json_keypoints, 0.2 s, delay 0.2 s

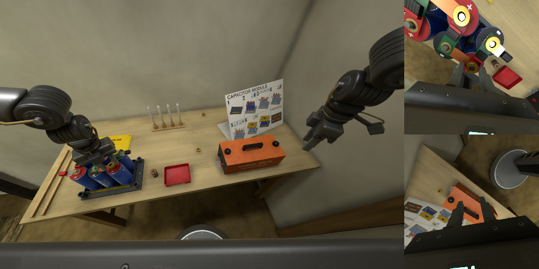R 405 -369 299, 0 0 -100, -87 49 0, 37. L 388 364 188, 0 0 -100, 54 -84 0, 35. Base. Camera 127 -1 674, 65 -1 -76, -1 -100 0
{"right": {"points": [405.3, -369.0, 419.0, 429.8, -383.3, 299.0, 380.6, -355.4, 299.0]}, "left": {"points": [388.0, 363.9, 307.6, 403.1, 340.5, 187.7, 373.2, 387.1, 187.6]}, "base": [0.0, 0.0, 0.000]}

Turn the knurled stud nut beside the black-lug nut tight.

{"right": {"points": [405.5, -369.0, 419.0, 429.9, -383.3, 299.0, 380.7, -355.4, 299.0]}, "left": {"points": [388.4, 363.8, 308.8, 414.6, 354.4, 188.8, 362.5, 373.2, 188.7]}, "base": [0.0, 0.0, -0.001]}
